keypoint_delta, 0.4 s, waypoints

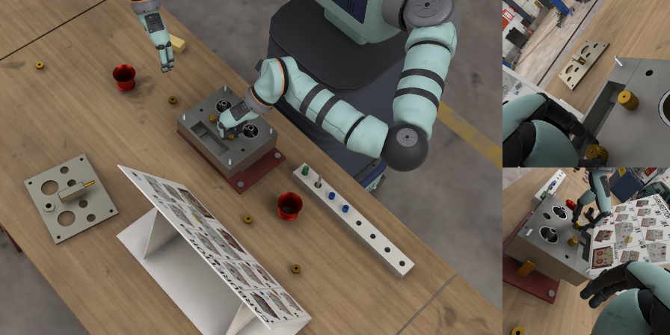R -131 1177 977, 1 100 0, 38 0 -93, 54, tips 13 6 105, 18 73 105, 3 72 105. L 29 1228 803, 0 100 0, 91 0 42, 4, tips 10 -28 104, 15 -50 105, 6 -38 58. Base. Camera 2143, 5 86 50, 100 -6 0

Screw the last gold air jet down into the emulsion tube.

R500500500498500504502500495t500500500i500500500m500500500 L500500500496500498504500501t500485497i503514495m500500499 B500500500
